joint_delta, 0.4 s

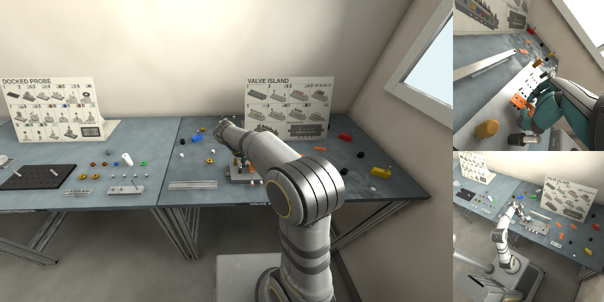R joints -21 16 0 99 -35 81 122, 448 43 46, 0 1 -100, 1 -100 -1, 8, tips 14 24 91, 15 52 92, 5 38 54. Torso joints 425. Base. Camera 22 157 551, 72 -2 -69, -3 -100 0

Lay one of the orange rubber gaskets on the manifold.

R499504500505499493506492t500503498i500497499m500499501
